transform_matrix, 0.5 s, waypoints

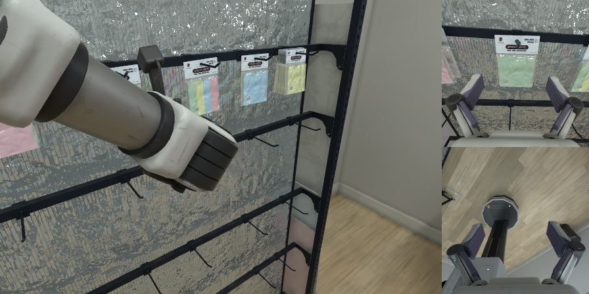R 564 -247 1312, 0 0 -100, 0 -100 0, 96. L 587 599 1242, 71 70 0, 70 -71 0, 96. Camera 168 375 1383, 88 15 -44, 16 -99 -2
right matrix: 1.000 0.000 -0.001 0.564 0.000 -1.000 -0.001 -0.247 -0.001 0.001 -1.000 1.312; gripper: 0.096
left matrix: 0.005 0.703 0.711 0.587 -0.001 -0.711 0.703 0.599 1.000 -0.004 -0.003 1.242; gripper: 0.096

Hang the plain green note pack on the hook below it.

right matrix: 1.000 0.000 -0.002 0.564 0.000 -1.000 0.000 -0.247 -0.002 0.000 -1.000 1.312
left matrix: 0.006 0.701 0.713 0.593 0.001 -0.713 0.701 0.602 1.000 -0.004 -0.005 1.241
